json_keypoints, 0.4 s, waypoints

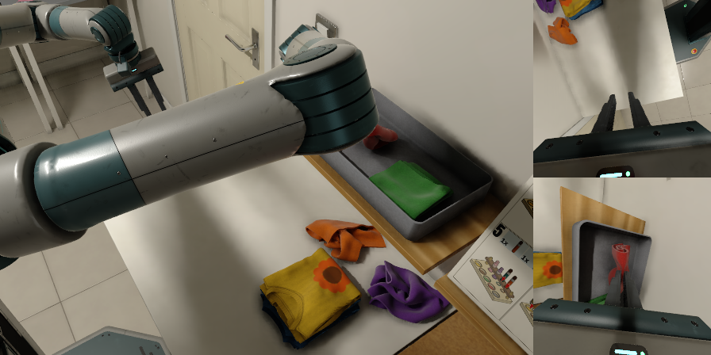R 777 -152 471, 61 0 -79, 79 0 61, 7. L 458 243 342, 21 -11 -97, -96 18 -22, 29. Base. Camera 175 -717 1115, 37 58 -73, 84 -54 0
{"right": {"points": [703.9, -151.6, 566.4, 766.2, -152.1, 463.0, 787.5, -152.1, 479.3]}, "left": {"points": [433.2, 255.8, 458.8, 434.6, 247.2, 336.7, 481.7, 238.6, 347.7]}, "base": [0.0, 0.0, 0.000]}

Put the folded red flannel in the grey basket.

{"right": {"points": [697.9, -151.4, 546.8, 745.8, -152.2, 436.1, 766.9, -152.3, 447.9]}, "left": {"points": [433.0, 255.9, 458.8, 434.6, 247.3, 336.6, 481.7, 238.6, 347.7]}, "base": [0.1, 0.0, 0.000]}
